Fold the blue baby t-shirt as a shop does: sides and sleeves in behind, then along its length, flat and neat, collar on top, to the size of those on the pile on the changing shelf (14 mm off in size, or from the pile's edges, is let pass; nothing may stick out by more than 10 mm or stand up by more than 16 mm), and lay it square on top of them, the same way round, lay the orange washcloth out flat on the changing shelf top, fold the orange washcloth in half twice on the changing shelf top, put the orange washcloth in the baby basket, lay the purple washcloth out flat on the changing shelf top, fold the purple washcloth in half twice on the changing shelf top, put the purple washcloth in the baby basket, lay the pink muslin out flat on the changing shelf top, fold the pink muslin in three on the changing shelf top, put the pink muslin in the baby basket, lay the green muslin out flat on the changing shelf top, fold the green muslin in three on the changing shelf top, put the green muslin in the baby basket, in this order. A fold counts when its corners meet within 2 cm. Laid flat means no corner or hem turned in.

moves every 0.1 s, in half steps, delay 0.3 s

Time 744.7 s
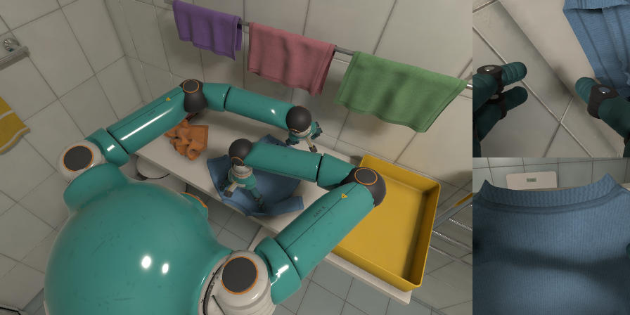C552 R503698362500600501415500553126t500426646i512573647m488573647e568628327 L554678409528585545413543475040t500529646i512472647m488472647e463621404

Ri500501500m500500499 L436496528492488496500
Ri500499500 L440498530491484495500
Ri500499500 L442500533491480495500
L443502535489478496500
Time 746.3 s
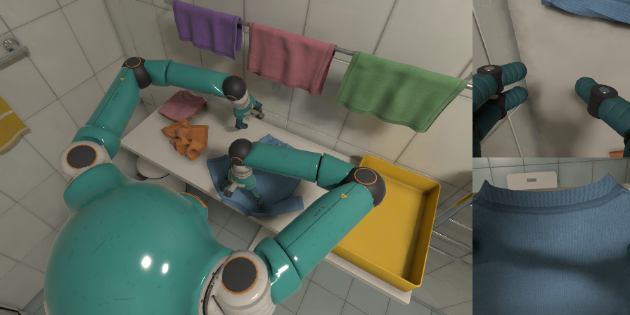C552 R503698362500600500415500553126t500426646i512573646m488573647e567628327 L511678431522590536438542434040t500529646i512472647m488472647e424621425

L517500492494472487500
L517502489494470487500t500503500i500497500m500497500
Ri500499501 L515502490494470487500
Rm500499500 L515500490494472487500t500503500i500497500m500497500
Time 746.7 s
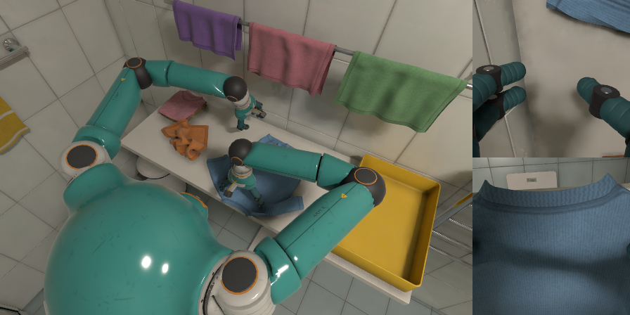C552 R503698362500600500415500553126t500426646i512573646m488573647e568628327 L513678430523590537449544426044t500531646i512470647m488470647e426622425

L517500489493472485500
L517500489493472485500t500503500i500497500m500497500
L517500489494472487500
L518500488494472487500t500503500i500497500m500497500
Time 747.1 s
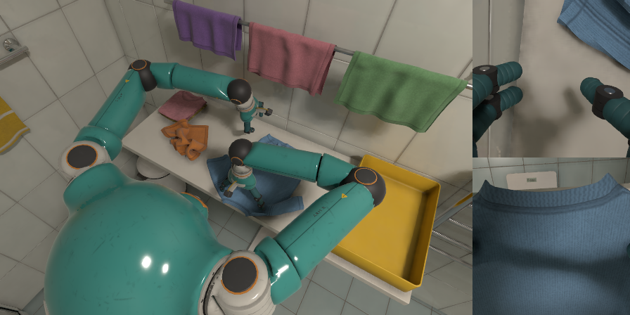C552 R503698362500600500415500553126t500426646i512573647m488573647e567628327 L516678428524589538470544415050t500534645i512467647m488467647e429624424

L518502488494470487500
Ri500499500 L518502488494470487500t500503500i500496500m500497500
L518500488493472485500i500497500
L517500486493472485500t500503500i500497500m500497500
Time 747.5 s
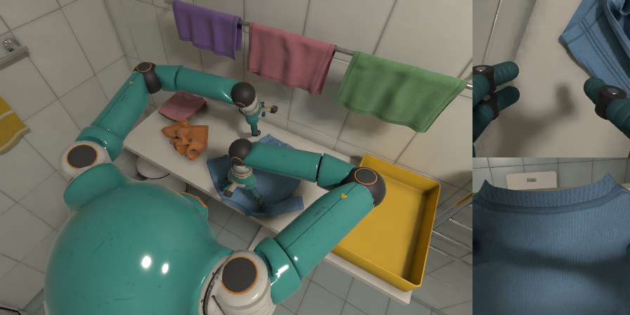C552 R503698362500600500415500553126t500426646i512573647m488573647e568628327 L520678425525589539494542409056t500537645i512465647m488464647e433625423

L518500488494472487500i500498500
Rt500501500 L520500487494472487500t500503500i500497500m500496500
L520500487494472487500m500497500
L519500485494472487500t500503500i500497500m500497500
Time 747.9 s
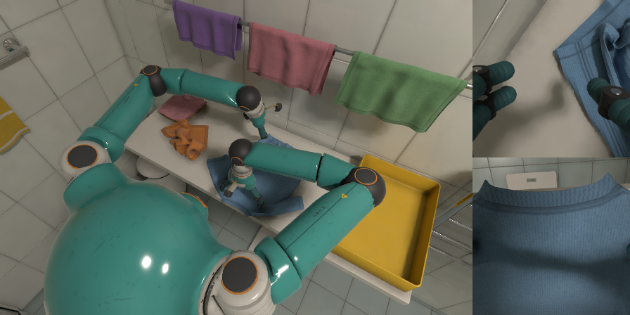C552 R503698362500600500415500553126t500426646i512573647m488573647e567628327 L524678423526588540518536409061t500540645i512461647m488462647e437627422

L520500487493470485500m500498500
L522502485493470485500i500498500
Rm500500499 L521506481496472488500
L521510475497474490500
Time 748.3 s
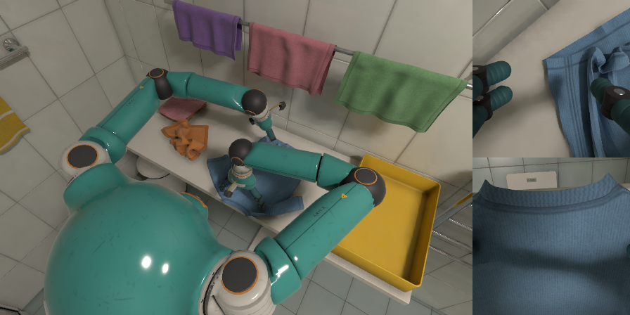C552 R503698362500600500415500553126t500426645i512573647m488573647e568628327 L528678420526587542540529413067t500543645i512459647m488458647e442629420

L520516471497474490500
L521522465495474491500
Rm500500501 L520528464497474492500
L518530462497474492500
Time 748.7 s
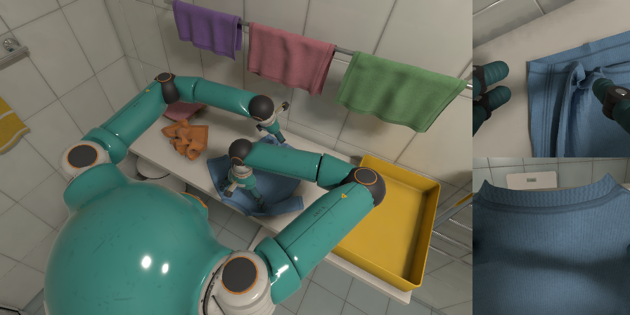C552 R503698362500600500415500553126t500426645i512573647m488573646e568628327 L532679416525586544558523422069t500544645i512457647m488458647e447631417

L515532465495474491500
L513530469497474490500
L510528477497474490500
L506526485495476491500
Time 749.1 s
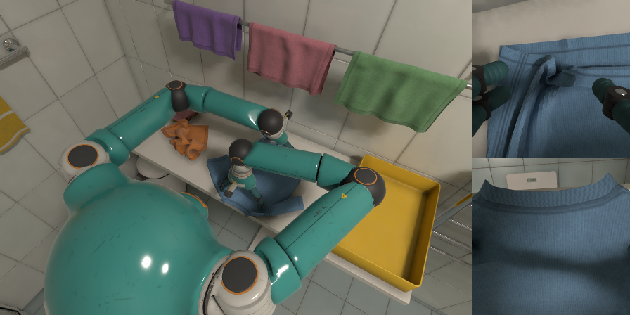C552 R503698362500600500415500553126t500426645i512573646m488573646e567628327 L536685407521586546575516436069t500544645i512457647m488458647e456636411

L502524493496484495500
R500504500m500499500 L502520499
L500518500
L500518500
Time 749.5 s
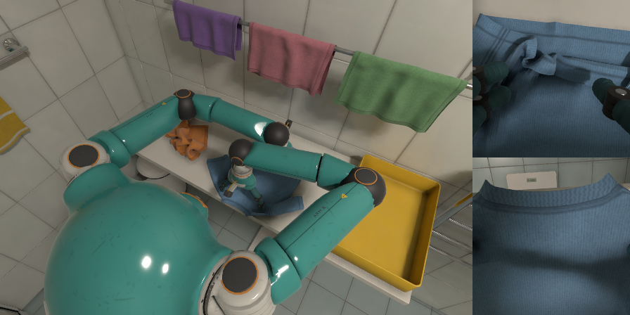C552 R503698362500600500415500553126t500426645i512573646m488573647e568628327 L538691403519586547586509449069t500544645i512457647m488458647e459640409

L500516500
R500504500 L500514500
Rt500501501i500498501 L500510500
hold
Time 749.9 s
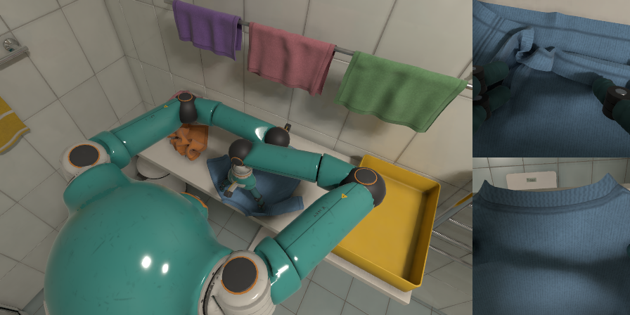C552 R503698362500600501415500553126t500426645i512573646m488573646e568628327 L538695403518587547587508452069t500544645i512457647m488458647e459642408

L500500500
hold
L502498499t500499500i500501500
L502486496t500495500i500504500m500504500
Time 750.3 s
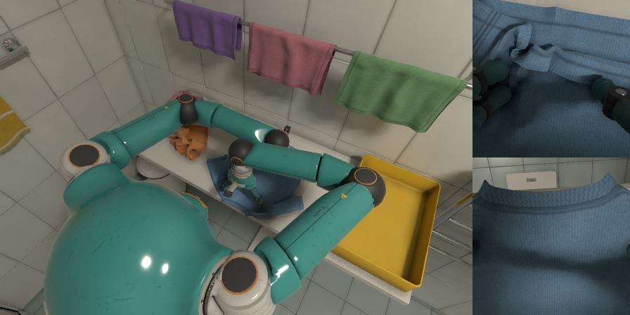C552 R503698362500600500415500553126t500426646i512573647m488573646e568628327 L538697403518587547587508451069t500544645i512457647m488458647e459643408

L506476488t500489499i500508499m500508499
Ri500499501m500500501 L517482476501498502500t500481497i500515498m500515498
L527500466504498505500t500474493i500521496m500521496
L521512475t500501501i500501501m500501501
L508516494i500496502m500496502
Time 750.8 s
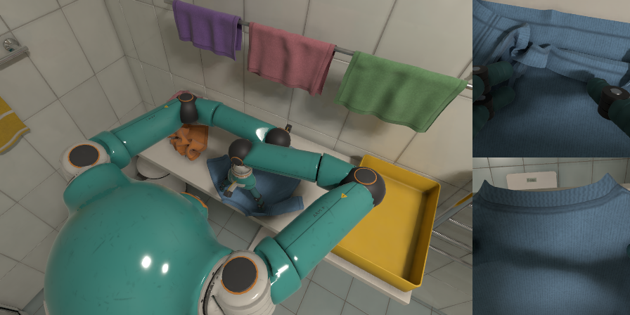C552 R503698362500600500415500553126t500426646i512573647m488573646e567628327 L539693401518586547587508452056t500536645i512463646m488463646e460641407

Rm500499500 L500516503
R500506500i500498500 L498512501t500506501i500496501m500496501
Rm500499500 L503506500
L505502503t500503500i500497500m500497500
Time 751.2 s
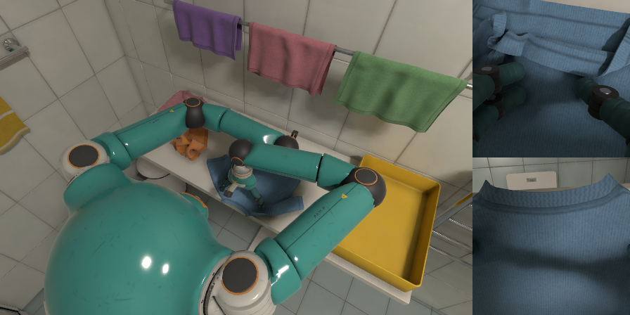C552 R503698362500600500415500553126t500426646i512573647m488573647e568628327 L542696397516586548587511452046t500532645i512469646m488469647e465642402

L506500508499500498500t500503500
L509500511t500504500i500497500m500497500
Rt500501500 L510500515
L512500516t500504500i500497500m500497500
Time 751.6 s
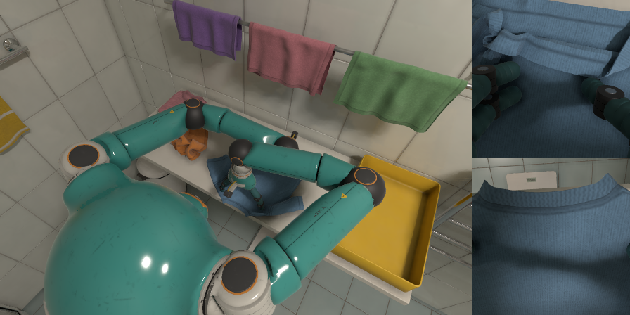C552 R503698362500600501415500553126t500426646i512573646m488573647e567628327 L543697398516586548587510452052t500535645i512466647m488466647e465643402

L514500517m500497500
L515500519499502498500t500505501i500497500m500496500
L515500519
L515502519t500505500i500496500m500497500
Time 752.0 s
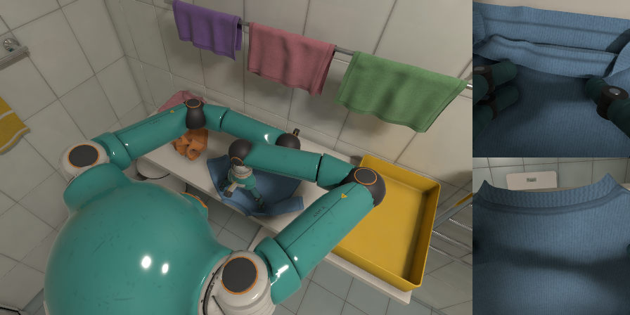C552 R503698362500600501415500553126t500425645i512573646m488573647e567628327 L545697400516586548587510452057t500538645i512464647m488464647e466642402

Rt500502501 L515502516i500497500
L514502514t500505500i500496500m500496500
Ri500498501 L514502514t500505500i500497500
L514500514500500497500t500507500i500496500m500496500
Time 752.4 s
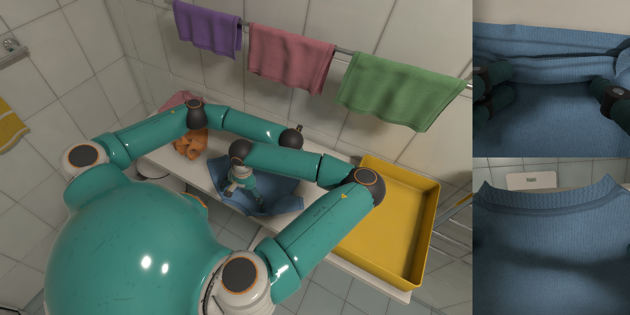C552 R503698362500600501415500553126t500425645i512573646m488573647e568629327 L548697404517586547587509451065t500542646i512460647m488460647e467642401

L515502516t500507500i500496500m500496500
L517502518t500507500i500495500m500495500
L517500515t500505500
Rt500502501m500498500 L517500515t500506499i500495500m500495500
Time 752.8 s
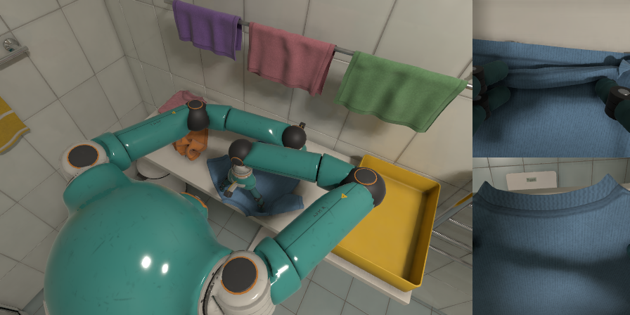C552 R503698362500600501415500553126t500426645i512573646m488573647e568629327 L551697407518586547587508451074t500548646i512456647m488456647e468642400

L517500515499502498500t500505499
L518500516t500506499i500496500m500496500
Rm500499500 L517502515t500505500i500496500m500496500
L514502512i500496500m500496500
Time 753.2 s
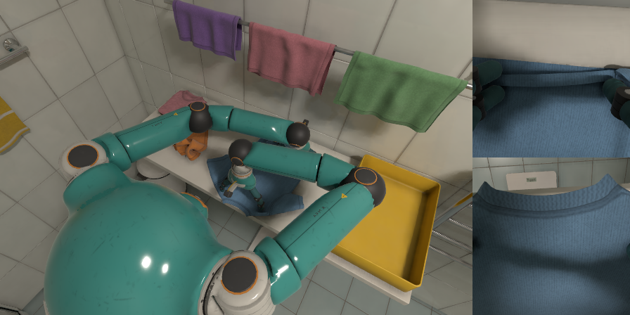C552 R503698362500600501415500553126t500426645i512573646m488573647e568629327 L555697410519586547587508451086t500554645i512451647m488451647e470641397

L512502511t500505500i500496500m500496500
Rm500501500 L510502510t500505500i500496500m500496500
L509502508499500498500t500506500i500496500m500496500
L507500505
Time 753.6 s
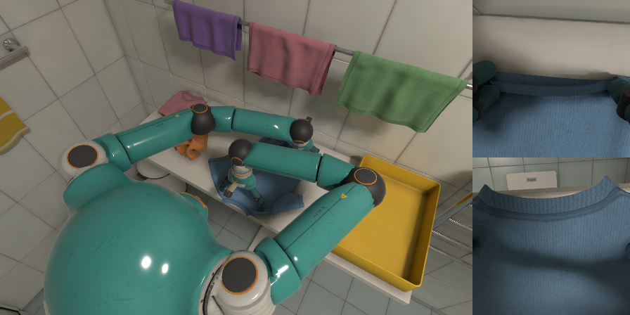C552 R503698362500600501415500553126t500426646i512573647m488572646e567628327 L558697413519587546587507450094t500558645i512447647m488447647e472641395

L501488502t500503500
L498470497t500498500
Ri500497501 L493452495t500496500
L491446492
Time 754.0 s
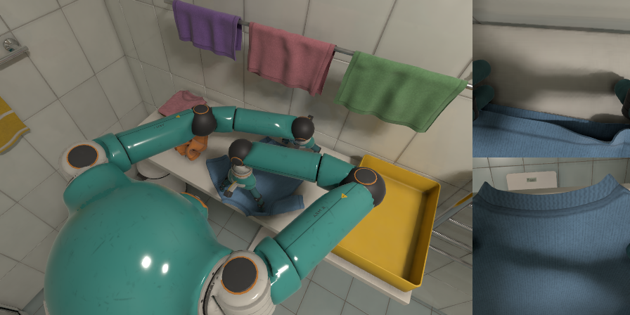C552 R503698362500600500415500553126t500426646i512573646m488573646e567628327 L559696414520587545587506450104t500563645i512443647m488443647e473641394

L495462494
L499486498
hold
hold
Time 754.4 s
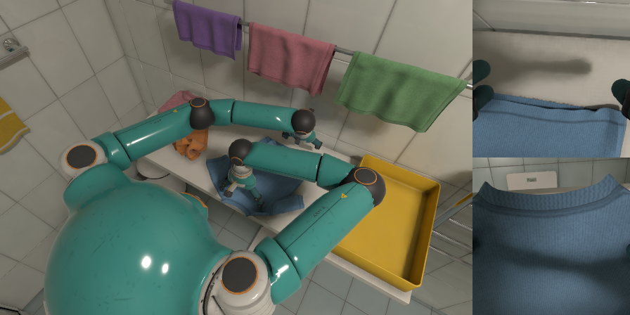C552 R503698362500600500415500553126t500426646i512573646m488573646e567628327 L558686413520587546587506450100t500560645i512442647m488443647e471635396

Rt500501500m500501501
R500504500t500504500i500495501m500497501 L496500501t500496501i500503500m500503500
R503494500t500509503i500492502m500492502e500488500 L473490508499502498500t500495501i500504500
R506482498t500520506i500484505m500483504 L451480519496502498500t500492500i500508499m500507499
R510474500t500528505i500478504m500477504 L439478523495502497500t500490500i500511500m500511500
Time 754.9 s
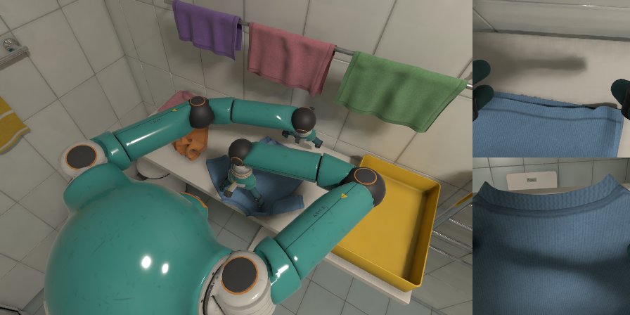C552 R503698362500600500415500553126t500426645i512573646m488573647e567628327 L557686413520587546587506450099t500559645i512443647m488443647e471635396

R513472500t500523503i500482503m500481503 L439478520495502497500t500492500i500512500m500511500
R516476498t500515500i500488501m500487501 L442486518493504498500t500494500i500512500m500512500
R522476498t500480494i500513495m500513495 L445492518494504499500t500495500i500505500m500510500e443508541
R531476503503500498500t500482494i500513495m500513495 L444498519496502501500t500494500i500505500m500505500
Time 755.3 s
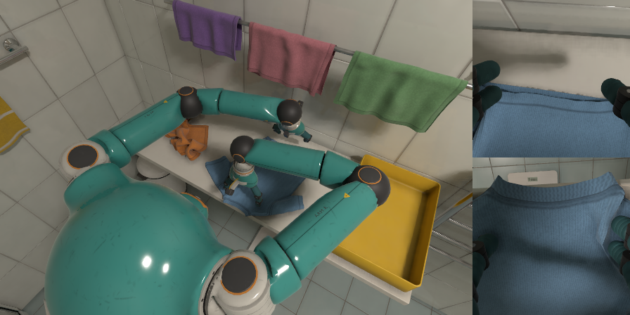C552 R504694362500600500415500553087t500450651i512554651m488554651e568625326 L547682416523587543586503449081t500550646i512452647m488452647e463634406

R542478508508500494500t500492495i500506496m500506496 L442500521496500501500t500493500i500505500m500504500
R555478515509500493500t500507498i500493498m500493498 L444500519494500502500t500502500i500502500
R568478525511500494500t500510500i500498500m500498500 L442500518t500496499i500507499m500508499
R577480533509500495500t500517500i500493501m500493501 L447502517497500502500t500497500i500503500m500503500
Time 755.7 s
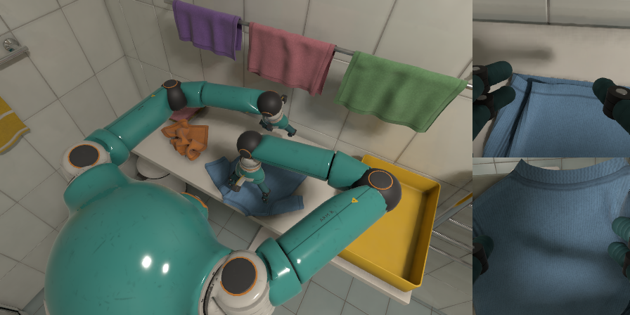C552 R511688362502600503415500553100t500441646i512559647m488558647e572621320 L534680421524589539585500447063t500542646i512462647m488462647e447635417

R583484536509500495500t500506500i500494500m500493500 L453502515497498502500t500495500i500503500m500502500
R578488537509500493500t500503500i500489500m500489500 L466500512497498502500t500495500
R571494538509500493500t500501499i500490499m500489499e510492474 L476500509497500502500t500497500i500502500m500502500
R560498537509500495500t500504500i500489500m500489500 Lt500492499i500507499m500507499
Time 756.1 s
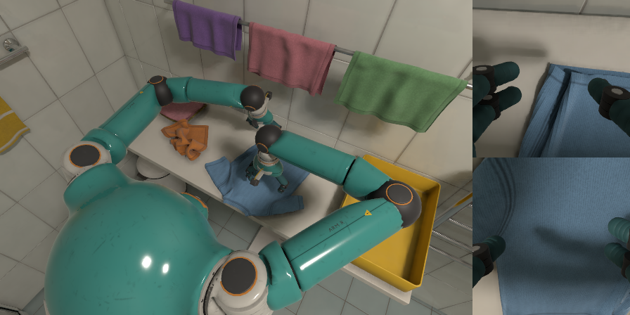C552 R528684369506599510415500553077t500456646i512551647m488550647e576619311 L523680425523590537585500447055t500539645i512466646m488467646e436635422

R556502538508500497500t500505500i500488500m500488500 Lt500498500i500501500m500502500
R553506537505500496500t500508500i500489500m500495500 Li500498500m500498500
R550508537505500496500t500511500m500495500 L500500500
R547510537506500495500t500511500i500495500m500495500
